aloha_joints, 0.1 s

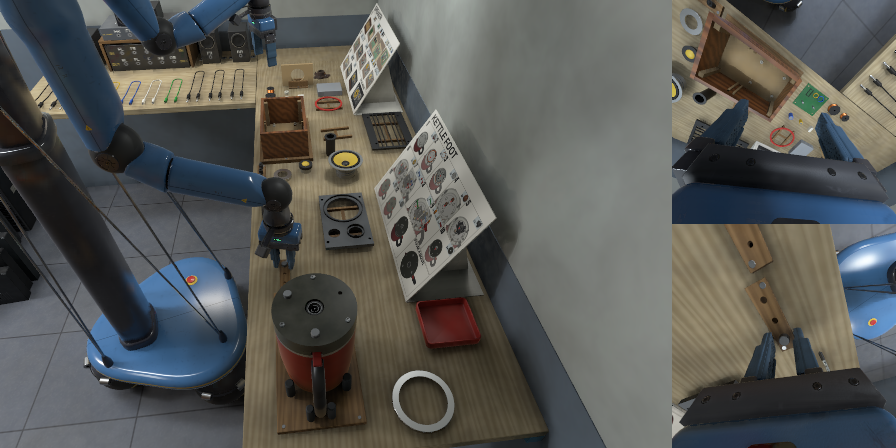R joints 21 -4 78 0 -74 -81, 368 -329 23, 0 0 -100, -86 50 0, 27. L joints 12 18 97 0 -114 -3, 521 309 270, 0 0 -100, -16 99 0, 94. Torso joints 827. Base. Camera 234 -1017 841, 26 66 -70, 93 -37 0
[0.209, 0.310, 1.684, 0.000, -1.995, -0.049, 1.00, 0.374, -0.065, 1.364, -0.001, -1.297, -1.419, 0.29, 0.827, 0.000, 0.000, 0.000]

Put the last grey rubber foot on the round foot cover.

[0.209, 0.310, 1.684, 0.000, -1.995, -0.049, 1.00, 0.374, -0.066, 1.364, -0.001, -1.297, -1.419, 0.00, 0.827, 0.000, 0.000, 0.000]
